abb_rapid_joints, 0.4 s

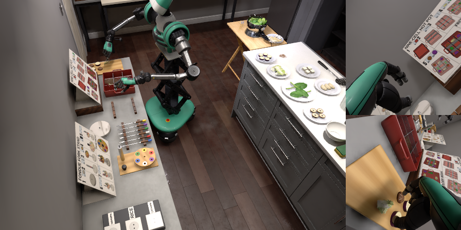R joints 16 66 -30 100 92 -40 -84, 488 -301 86, 49 -9 -87, 18 98 0, 35, tips 15 12 124, 15 81 126, 7 44 74, -10 41 66, -21 39 59. L joints -9 58 6 114 42 -19 2, 541 348 233, 67 0 -74, -70 34 -63, 31, tips 15 -24 124, 23 -70 125, 6 -70 125, -10 -40 66, -22 -38 59. Torso joints 331. Base. Camera 768 1719 1435, -29 -61 -74, -90 43 0
T_ROB_R: MoveAbsJ [16.1,66.4,-30.1,100.4,92.2,-40.2,-83.5], vmax, fine, tool0;
T_ROB_R: g_MoveTo 35.4;
T_ROB_R: Set_thumb [15.1,12.1,124.4];
T_ROB_R: Set_index [15.2,81.3,125.7];
T_ROB_R: Set_middle [6.5,43.7,73.8];
T_ROB_R: Set_ring [-10.4,40.6,65.8];
T_ROB_R: Set_little [-21.4,39.1,59.5];
T_ROB_L: MoveAbsJ [-9.2,57.8,6.0,114.1,42.3,-19.2,2.5], vmax, fine, tool0;
T_ROB_L: g_MoveTo 30.9;
T_ROB_L: Set_thumb [15.0,-24.0,124.3];
T_ROB_L: Set_index [23.4,-69.8,125.2];
T_ROB_L: Set_middle [6.4,-70.0,125.3];
T_ROB_L: Set_ring [-9.7,-40.4,66.2];
T_ROB_L: Set_little [-21.5,-38.5,59.0];
Set_torso [330.7];
Set_base [0.0,0.0,0.0];

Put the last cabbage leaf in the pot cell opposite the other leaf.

T_ROB_R: MoveAbsJ [16.7,62.4,-31.3,95.8,91.8,-40.3,-87.6], vmax, fine, tool0;
T_ROB_R: Set_thumb [15.3,11.6,124.3];
T_ROB_R: Set_index [15.3,81.5,125.7];
T_ROB_R: Set_middle [6.5,43.6,73.5];
T_ROB_R: Set_ring [-10.5,40.8,65.5];
T_ROB_R: Set_little [-21.4,39.5,59.1];
T_ROB_L: MoveAbsJ [-9.1,57.8,6.0,114.1,42.3,-19.2,2.5], vmax, fine, tool0;
T_ROB_L: g_MoveTo 31.2;
T_ROB_L: Set_thumb [15.0,-24.2,124.3];
T_ROB_L: Set_index [23.4,-69.6,125.2];
T_ROB_L: Set_middle [6.4,-69.3,125.2];
T_ROB_L: Set_ring [-9.8,-40.5,65.7];
T_ROB_L: Set_little [-21.3,-38.5,59.1];
